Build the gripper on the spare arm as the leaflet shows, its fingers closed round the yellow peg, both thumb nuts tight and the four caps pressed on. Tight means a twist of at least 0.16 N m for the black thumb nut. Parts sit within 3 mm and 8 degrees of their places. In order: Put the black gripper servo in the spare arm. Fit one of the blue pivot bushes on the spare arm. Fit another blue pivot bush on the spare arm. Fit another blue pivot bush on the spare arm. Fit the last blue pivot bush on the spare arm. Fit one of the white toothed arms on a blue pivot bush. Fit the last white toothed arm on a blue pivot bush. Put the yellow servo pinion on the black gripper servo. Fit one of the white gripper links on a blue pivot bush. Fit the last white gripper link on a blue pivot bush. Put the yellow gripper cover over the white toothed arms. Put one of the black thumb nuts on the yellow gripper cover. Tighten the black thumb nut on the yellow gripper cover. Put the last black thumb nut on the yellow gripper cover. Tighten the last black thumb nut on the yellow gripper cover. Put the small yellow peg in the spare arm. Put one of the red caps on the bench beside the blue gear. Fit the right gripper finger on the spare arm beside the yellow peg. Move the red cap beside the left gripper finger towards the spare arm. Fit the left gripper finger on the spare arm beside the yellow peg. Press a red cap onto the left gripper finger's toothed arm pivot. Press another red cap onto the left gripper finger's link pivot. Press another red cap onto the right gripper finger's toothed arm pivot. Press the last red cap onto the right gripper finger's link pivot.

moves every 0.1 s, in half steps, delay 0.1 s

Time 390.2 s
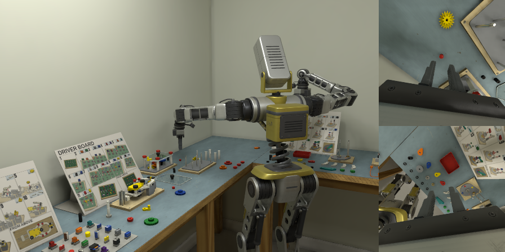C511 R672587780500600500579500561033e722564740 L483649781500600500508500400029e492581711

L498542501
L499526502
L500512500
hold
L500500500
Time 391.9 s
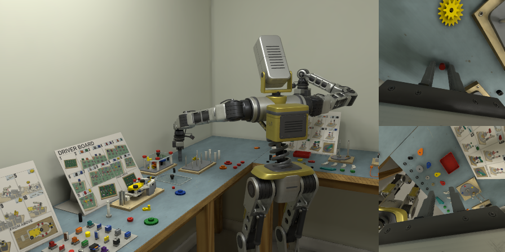C511 R672587780500600500579500561033e722564740 L482664781500600500508500400029e496588713

hold
hold
hold
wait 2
L500478500
L499452502
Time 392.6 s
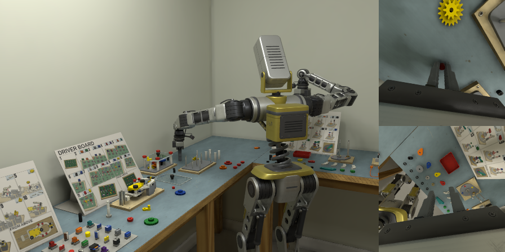C511 R672587780500600500579500561033e722564740 L482663781500600500508500400013e495587713

L492424498500494500500
L482406491500490500500
L463410477500486500500
L446428464498484499500
L437444457498486499500
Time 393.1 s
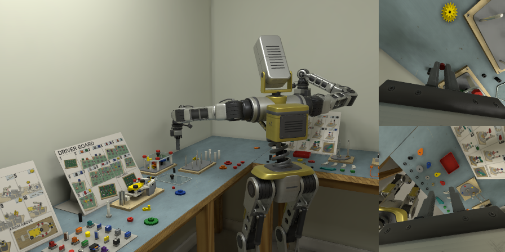C511 R672587780500600500579500561033e722564740 L476641778499600500516501401013e489577706

L441456458500488500500
L455470469500492500500
L471484479500496500500
L484494489
hold
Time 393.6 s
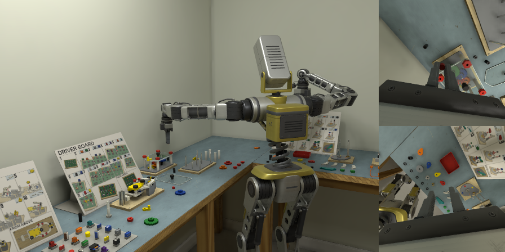C511 R672587780500600500579500561033e722564740 L464632769500600500524500403013e485574700

hold
hold
B498500503
B495500512
B490500526
L499500498500498500500 B485499539
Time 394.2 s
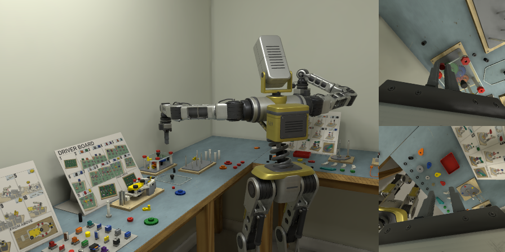C511 R668587781500600500577500564033e720564742 L461633761500600500528500404013e485574693

R498498499 L497500497 B480499550
R498500499 B477499558
L499500498 B474499565
B473498571
B472498573
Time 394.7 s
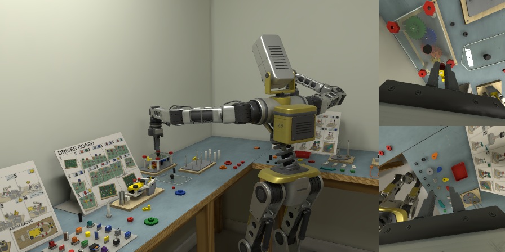C511 R649587779500600500562500579033e706564754 L449633718500600500547500412013e488574651

R500500500 B472498572
B473498569
B475498564
B478499557
B482499547
